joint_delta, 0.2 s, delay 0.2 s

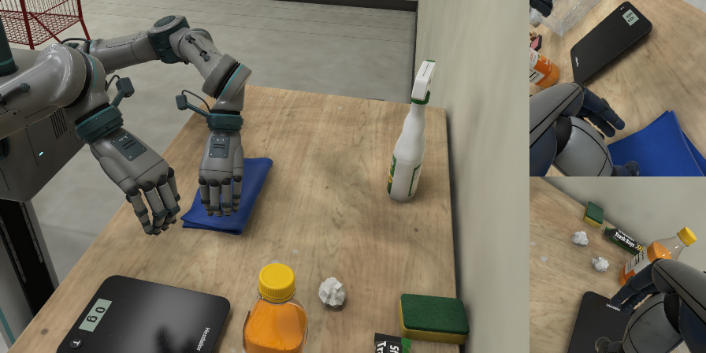R joints 151 67 59 109 55 105 -159, 515 -303 1048, 0 -1 -100, 95 -32 0, 40, tips 15 20 122, 21 75 123, 4 75 123, -12 75 120, -28 78 107. L joints 109 8 84 64 -34 -82 -7, 548 -123 940, -1 14 -99, -9 99 14, 41, tips 15 -20 122, 21 -75 123, 4 -75 123, -12 -75 120, -27 -76 107. Torso joints 661. Camera 805 -831 1529, -18 79 -58, 97 23 0

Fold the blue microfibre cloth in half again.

R500501500500500499500500t500500500i500501500m500501500r500500500l500500500 L478458501453506490454499t500500500i500500500r500500500
